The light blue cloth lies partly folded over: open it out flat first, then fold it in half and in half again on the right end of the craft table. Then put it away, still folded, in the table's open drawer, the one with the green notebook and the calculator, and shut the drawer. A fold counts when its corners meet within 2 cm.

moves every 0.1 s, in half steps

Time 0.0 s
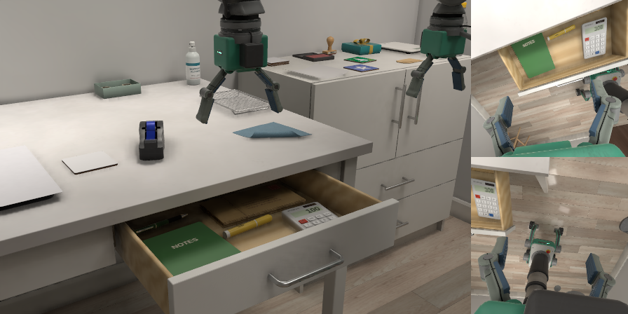C521 R607566504500600500590500544116e678468485 L503561444500600500590500544116e554454400

R503498499 L503496499
B502501504
B508503514
B517505528
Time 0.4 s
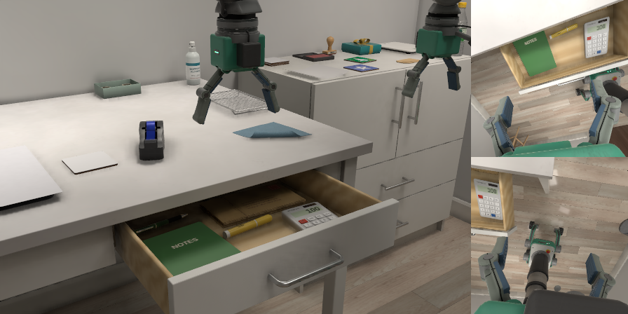C521 R603566504500600500588500547116e676468486 L500560441500600500588500547116e553454399

B525508542
B531511553
B536513562
R500496496 B539514569
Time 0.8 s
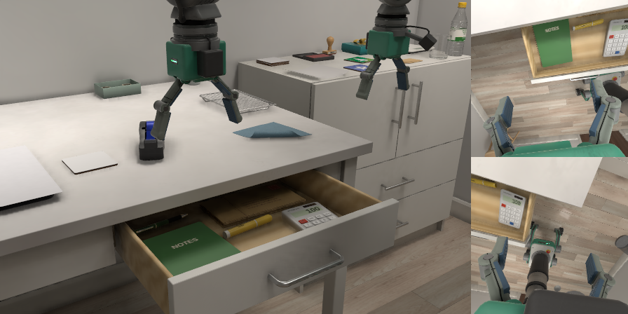C521 R575566503500600500579500561116e652469496 L484560423500600500579500561116e544454391

B541515572
B542516572
B541515570
B537513565
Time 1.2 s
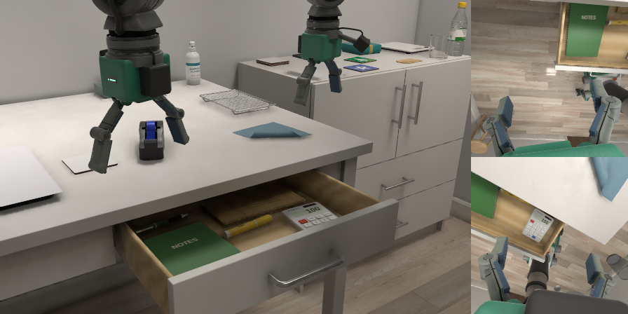C521 R544566495501600500566499575116e617468504 L470561400500600500566500575116e534454378

B532511557
B526509546
B519506534
B511504520
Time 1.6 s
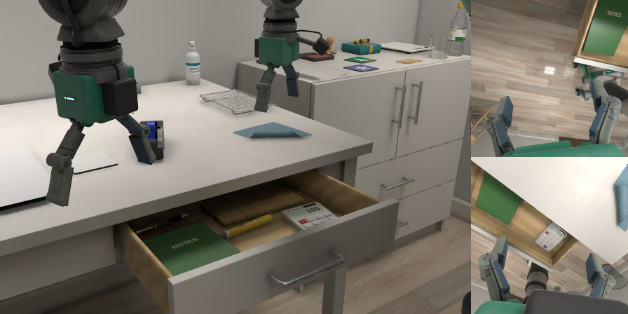C521 R521566485501600500554499584116e594468505 L462561379500600500554499584116e530454369

hold
hold
hold
hold
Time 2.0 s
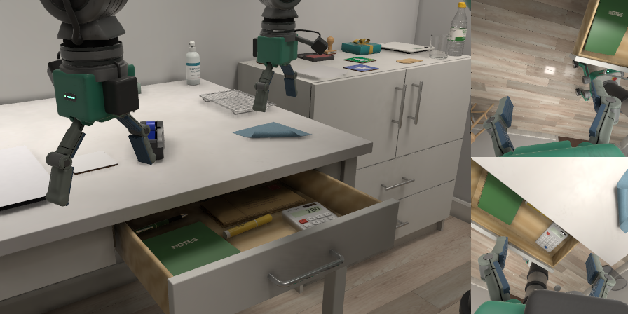C521 R521566485500600500553500585116e592468505 L463560379500600500553500585116e530453368

hold
hold
hold
hold
hold
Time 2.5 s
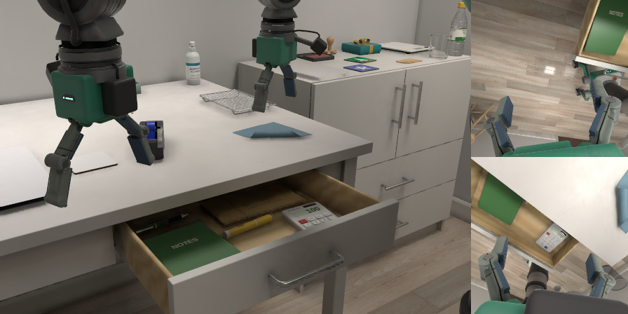C521 R521566485501600500553500585116e591468505 L463561379500600500553500585116e530454368

R508502515500496500494
R513506536500492500481
R521512563500486500500
R528518585500480500465
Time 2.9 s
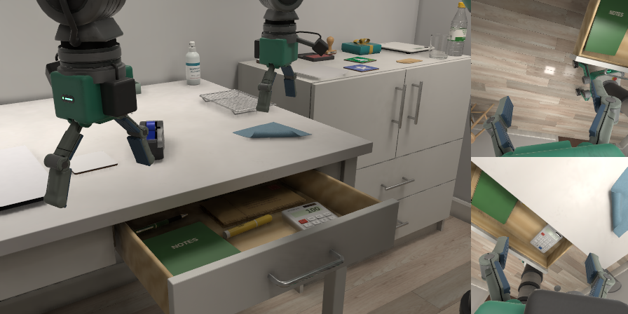C521 R523568492501600500548499588107e593468510 L462561379500600500553500585116e530454368

R532522595500478500500
R532522600499476502482
R533522601500476500500e524520576
R533522601500476500482e524524576
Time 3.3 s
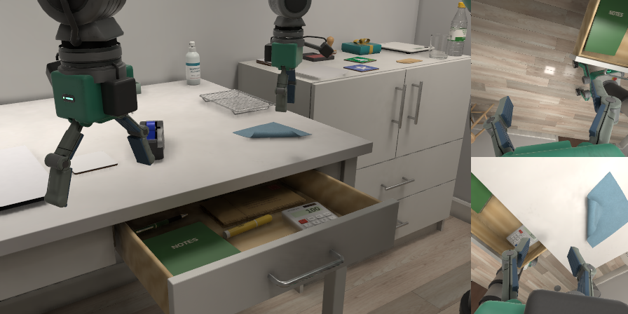C521 R529573514500600500531500595066e599471526 L463561379500600500553500585116e530454368

R532522602502476501500e525526569
R531522602502476501482
R532522600500476500500
R532520600500476500484
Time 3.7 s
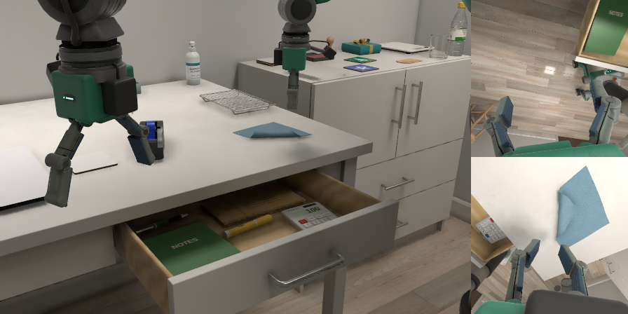C521 R536579536500600499513501599035e606476541 L463561379500600500553500585116e530454368

R531522597502478501500
R529520587502480501493
R523514568502484501500e520530540
R515508544500488500500
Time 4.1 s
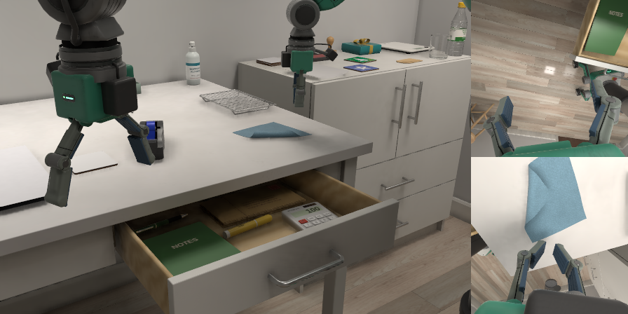C521 R541583553500600500499500600016e612482552 L463560379500600500553500585116e530454367

R508502520
R504498505
hold
hold
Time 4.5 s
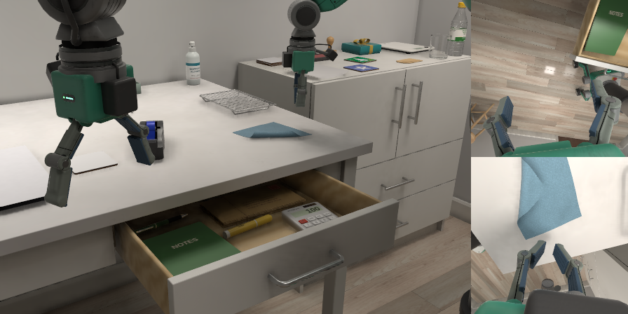C521 R542584558500600499495501600016e614483554 L463561379500600500553500585116e529454367

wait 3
R503496499
hold
R503496499
hold
hold
R494502499
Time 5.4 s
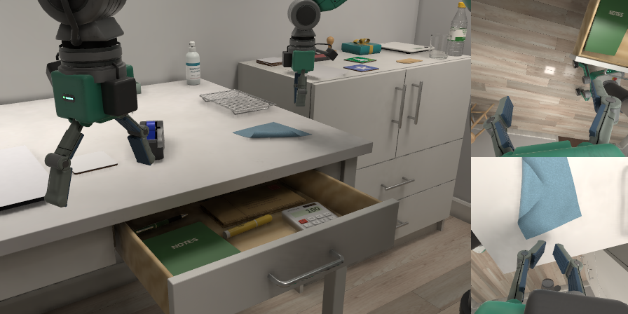C521 R542584557500600500495500600016e614483553 L463561379500600500553500585116e529454367

R482508500
R468516501
R457520500
R454524501
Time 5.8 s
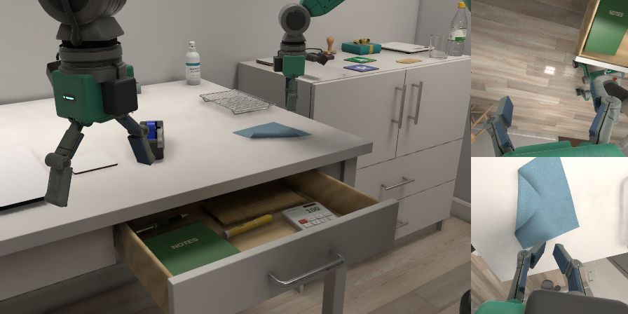C521 R535588557500600499495501600016e607487552 L463561379500600500553500585116e529454367

R453524500
R453524500497500501500
R455524499
R462524500
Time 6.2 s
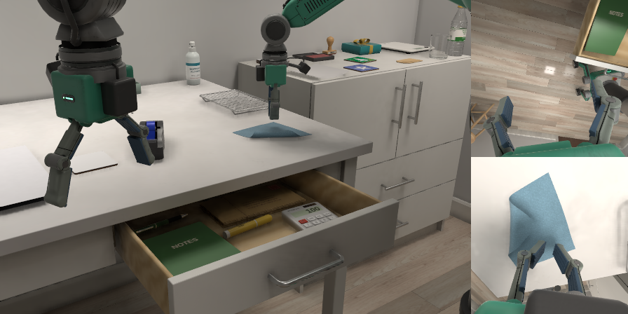C521 R524594558501600498495502600016e598497550 L463561379500600500553500585116e530454367

R468522501
R481520502
R494520499
R502516501
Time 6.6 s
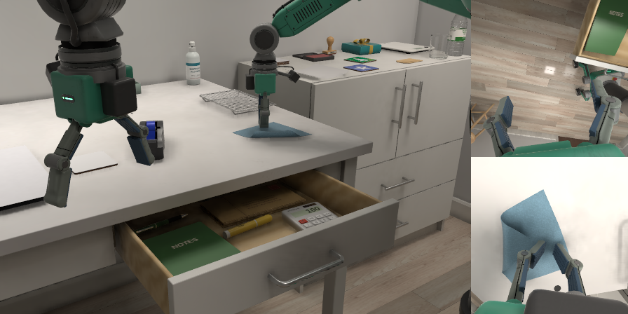C521 R519599557500600498495502600016e593503548 L463561379500600500553500585116e530454367

R504510502500500500505
hold
R503502499
hold
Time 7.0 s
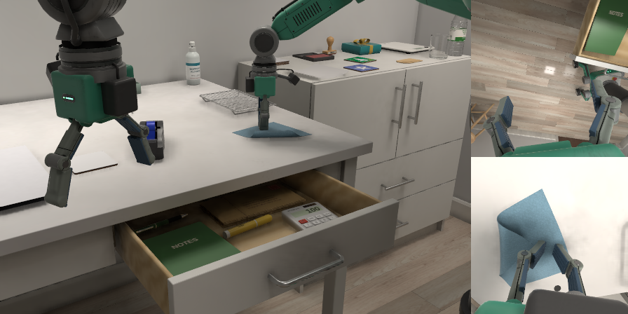C521 R519600558500600498495502600016e593504548 L463561379500600500553500585116e530454367

hold
R504502500
R504502500499500502511
R505500496
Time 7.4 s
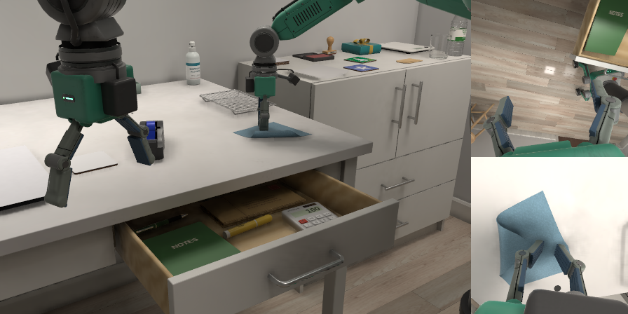C521 R519600558500600498495502600030e593504548 L463561379500600500553500585116e530454367

R505500491500500500512
R505500487
R505500487500500500512
R505502487
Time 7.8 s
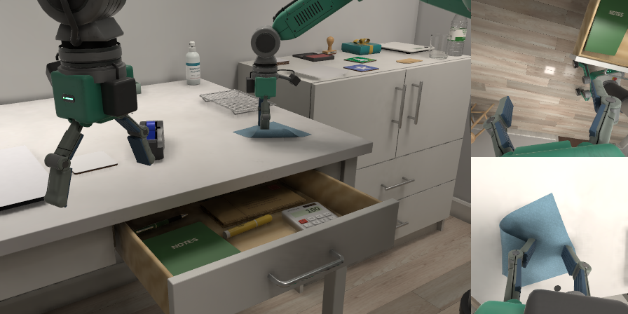C521 R519600555500600498495502600054e593502547 L463561379500600500553500585116e530454368

R504502488498500499506
R505502487
R505500487e497508501
R505494487e499506502
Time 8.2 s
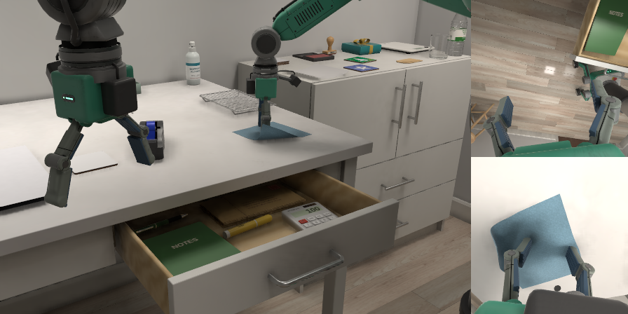C521 R519600553500600498495502600060e592502547 L463561379500600500553500585116e530454368

R505484487500500500505
R503474481
R504468475
R505472469
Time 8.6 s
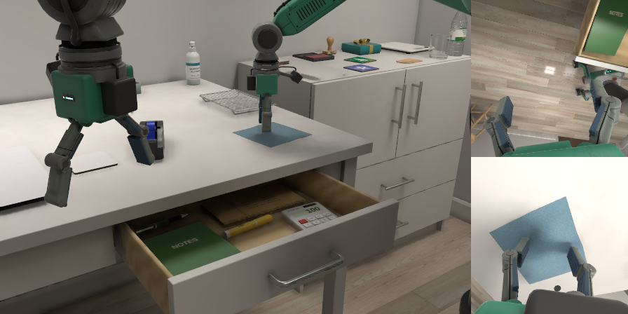C521 R520596548500600498495502600065e593498545 L463561379500600500553500585116e530454367

R504474471
R504478475
R503482481
R504490488
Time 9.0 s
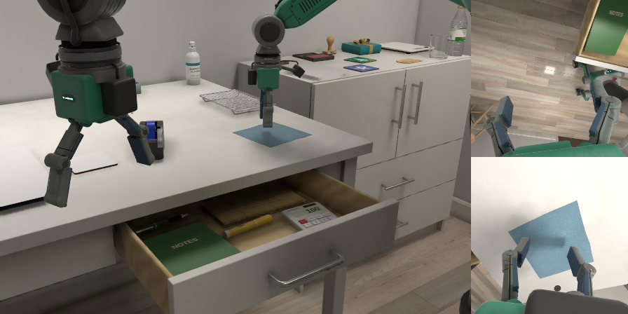C521 R520592543500600498495502600065e593494543 L463561379500600500553500585116e530454367

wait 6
R504498502
hold
hold
hold
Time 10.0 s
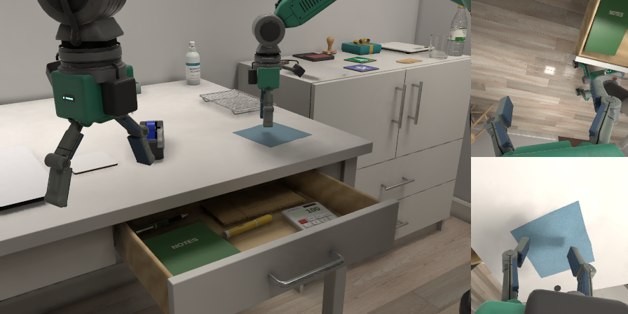C521 R520591543500600498495502600065e594493543 L463561379500600500553500585116e530454367

R501494494500512500497
R500494487500526500488
R499492475500542500500
R497490467500556500479
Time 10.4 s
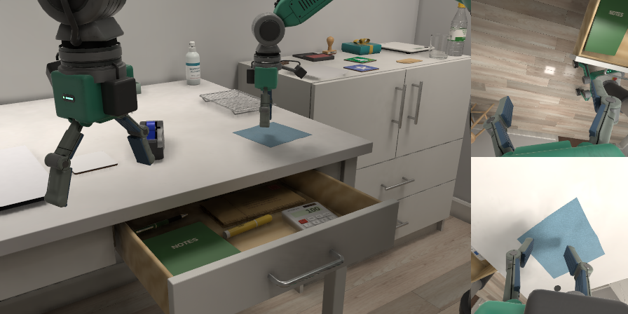C521 R519591539500600498520502598048e592491540 L463561379500600500553500585116e530454367

R496488464503564499500e481486463
R496488464503566499492
R497490462500566500500
R496490464500562500496
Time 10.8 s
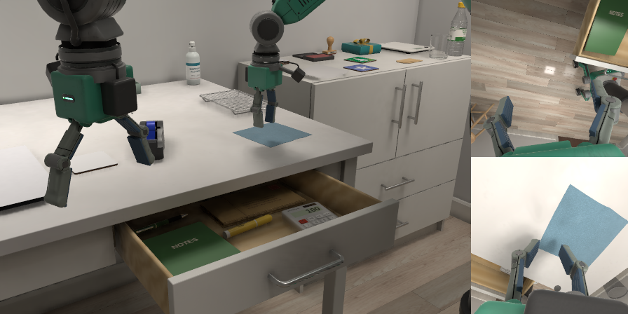C521 R518589531500600500560500580037e589486531 L463561379500600500553500585116e530454368

R498492474502548501500
R499492484502532501500
R502494492500516500500
hold
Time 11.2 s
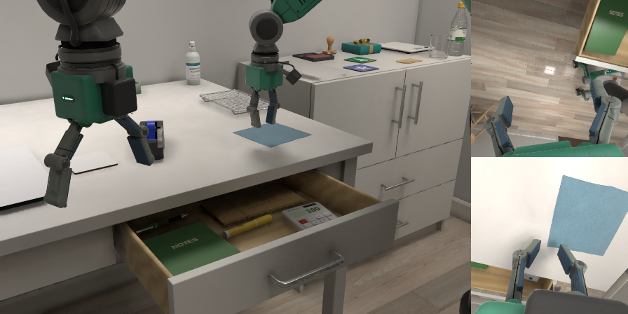C521 R517588527500600501579500562033e587484525 L463561379500600500553500585116e530454368

hold
R498506508
R493514517500500500500
R485522528501502498500
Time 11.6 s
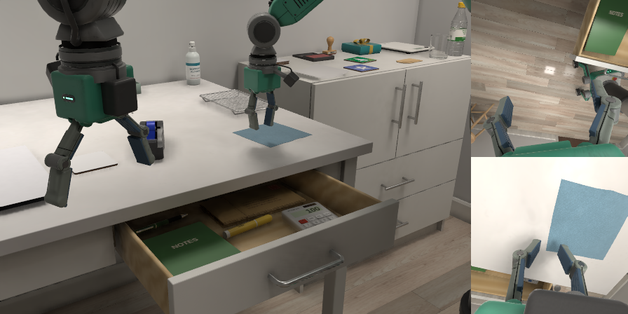C521 R516590529500600501579499561033e586486526 L463561379500600500553500585116e530454368

R481528537
R482532534
R488530528500500500500
R494526515
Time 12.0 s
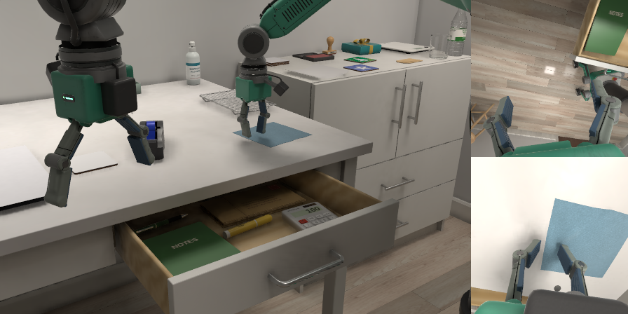C521 R512597536501600500579499561033e582495528 L463561379500600500553500585116e530454368

R499522506
R502516501502500501500
R504510500502500501492
R506506501500500500500
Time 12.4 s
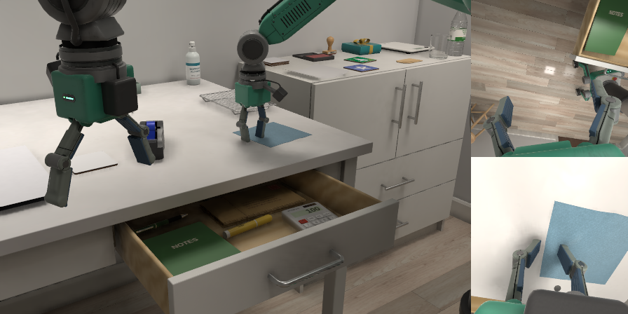C521 R511600537501600502579498561033e581498528 L463560379500600500553500585116e530454368

R509508505498500499483
R512508506501500498500
R514508507501500498479
R515508506501500498500
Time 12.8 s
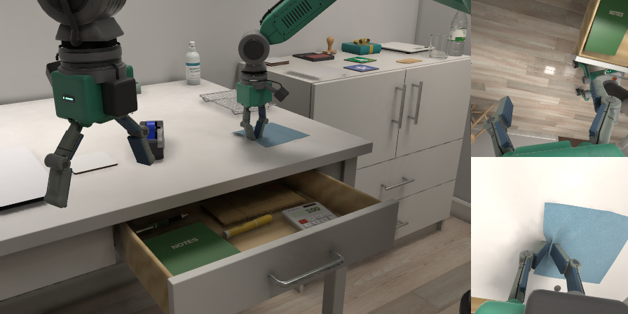C521 R513600538502600502579498561008e582498529 L463561378500600500553500585116e530454368

R514508507501500498495
R514508507502500496500
R512508506502500496500
hold
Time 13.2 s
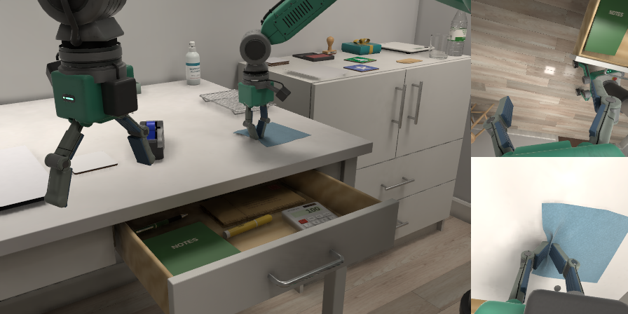C521 R514600539503600503579496561003e582497529 L463561379500600500553500585116e530454368

R508508502
R508508502500500500490
hold
hold
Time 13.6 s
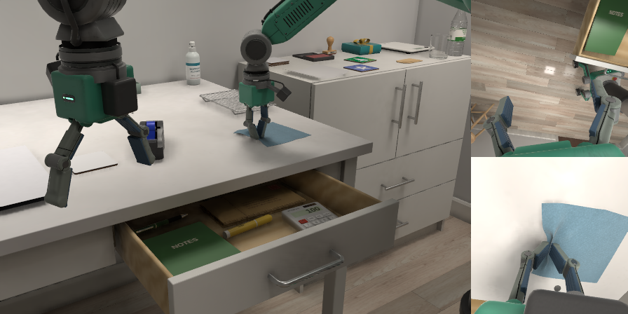C521 R514600539503600503579496561003e582497529 L463561379500600500553500585116e530454368

R508502502496500503500
R509496505492500507500
R510484507487500516500e532488543
R513470509482500522500
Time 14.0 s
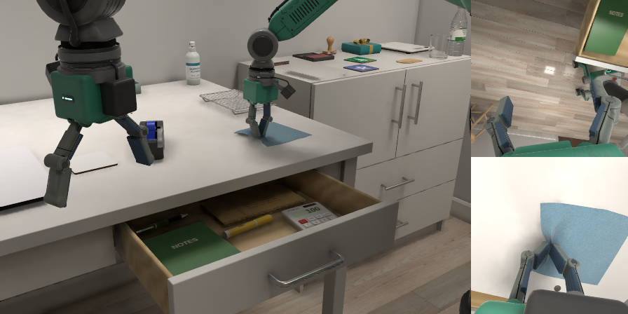C521 R515599540495600496579506561003e586495534 L462561379500600500553500585116e530454368

R519462512480500526500
R524462515479500527500
R527466518479500527500
R531472523477500526500
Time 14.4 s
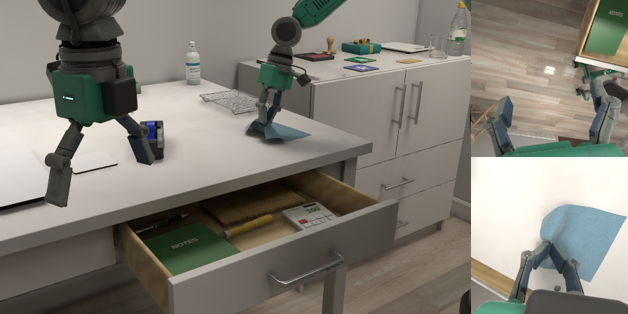C521 R520591544475595481575531558003e601489548 L463561379500600500553500585116e530454368

R535480525477500526500
R536486526479500527500
R537494524479500527500
R535502525479500527500
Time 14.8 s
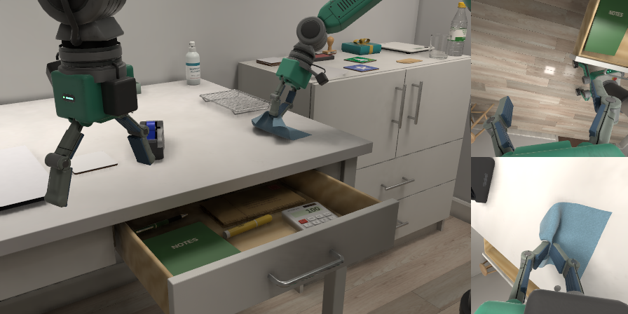C521 R528590549457584467567555551003e620495564 L463560379500600500553500585116e529454367

R535510525480500526500
R533518524481500524500
R528524519486500518500
R523526516493500510500
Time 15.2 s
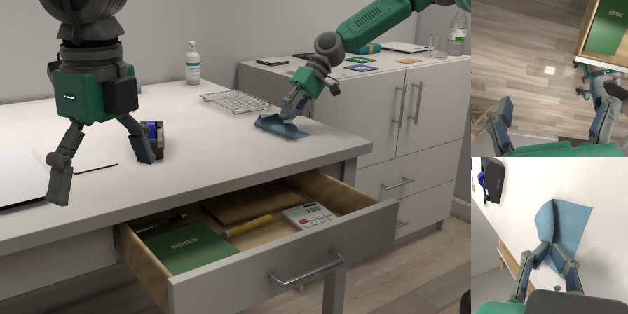C521 R533594553445572458558569544003e636510575 L463560379500600500553500585116e529454367

R513520509497500505500
R507512504
R504506500
hold
